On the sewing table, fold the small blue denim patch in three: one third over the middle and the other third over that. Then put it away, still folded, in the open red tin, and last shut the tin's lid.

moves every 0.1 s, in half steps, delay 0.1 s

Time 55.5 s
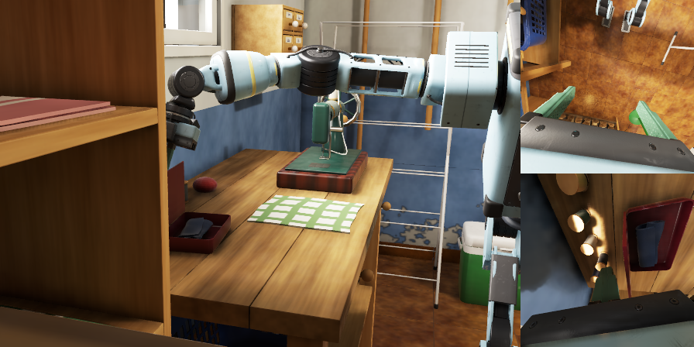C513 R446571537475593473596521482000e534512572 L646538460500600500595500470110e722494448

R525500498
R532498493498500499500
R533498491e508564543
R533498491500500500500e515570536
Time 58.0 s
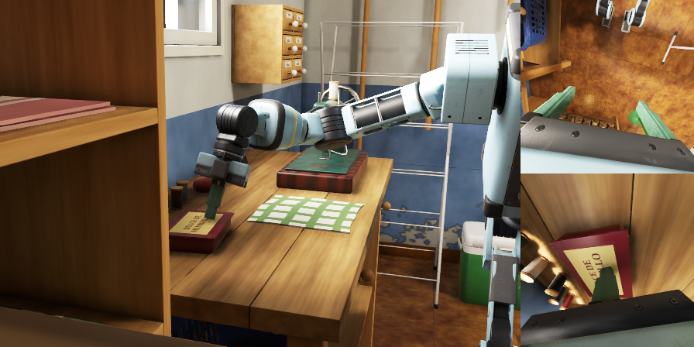C513 R474591531474593473596521482000e546550596 L646538460500600500595500470110e722494448

hold
R497484500501500498510
R494460500501500498514
R494442500
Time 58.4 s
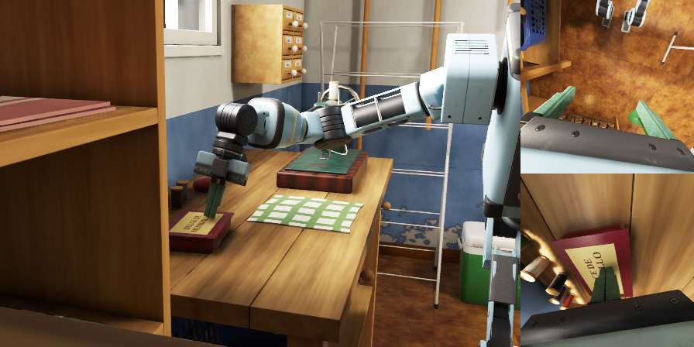C513 R474590531475593474596521482000e545549596 L646538460500600500595500470110e722494448

R497442503499500502518
R501442511
R506444524500500500523
R513446537
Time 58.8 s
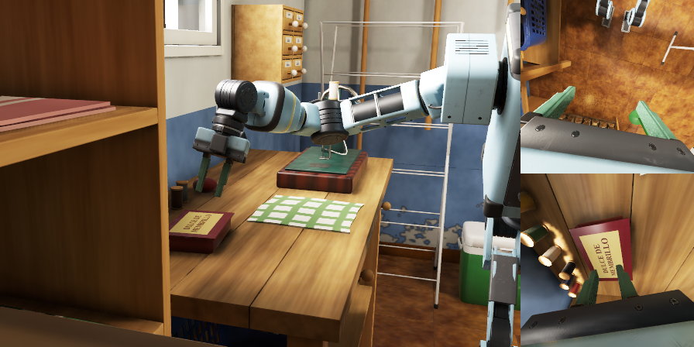C513 R473576533474593473596521481039e544546595 L646538460500600500595500470110e722494448

R519448549501500498524
R524446562
R527450564500500500500
R518470544
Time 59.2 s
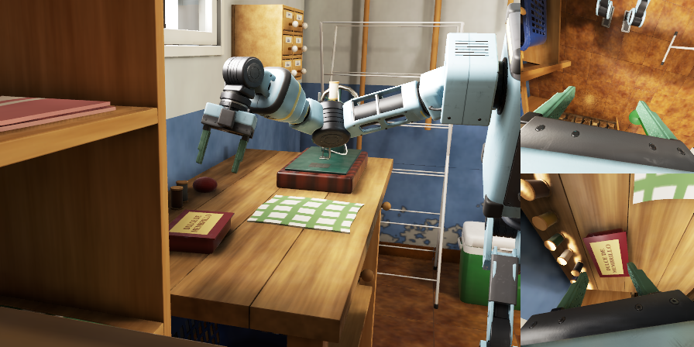C513 R478564544475593473596521481070e546547599 L646538460500600500596500470110e722494448

hold
hold
hold
hold
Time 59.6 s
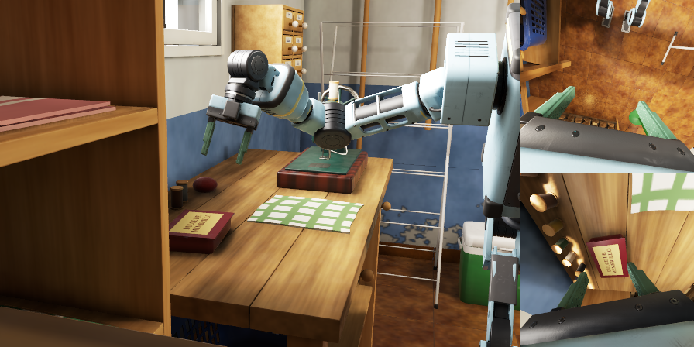C513 R479562548475593473596521481070e548549601 L646538460500600500595500470110e722494448

hold
hold
hold
hold
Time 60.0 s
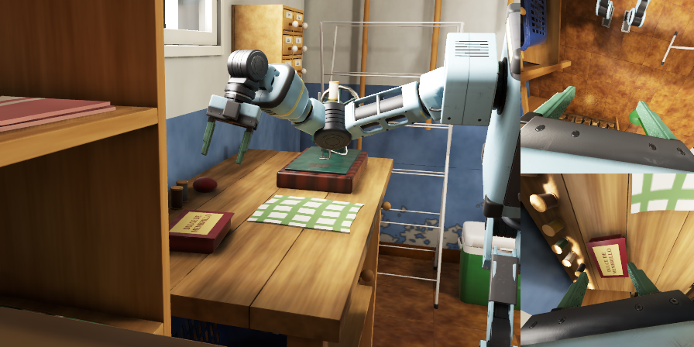C513 R479562548475593473596520481070e548549601 L646538460500600500595500470110e722494448

hold
hold
hold
hold
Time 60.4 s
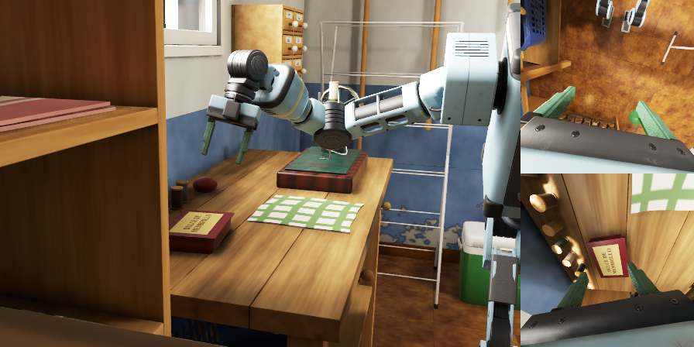C513 R479562548475593473596521481070e548549601 L646538460500600500595500470110e722494448

done
